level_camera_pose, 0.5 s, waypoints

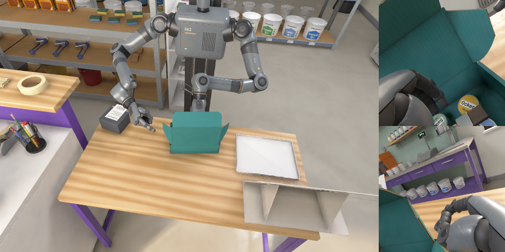R -141 790 759, 88 47 -3, -6 6 -100, 0, tips 35 77 94, 30 110 121, 6 41 65, -13 38 60. L 49 835 787, -7 100 -1, -2 0 100, 41, tips 17 -18 124, 26 -75 125, 6 -76 125, -13 -40 66. Base. Camera 1752, 3 73 68, 100 -3 0
R465698440588547497494506400000t500500500i500500500m500500500r500500500 L512709447493600499498500600041t500500500i500500500m500500500r500500500 B500500500

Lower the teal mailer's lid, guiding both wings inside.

Ri500499500 L545702454445583499498500600041t500501500
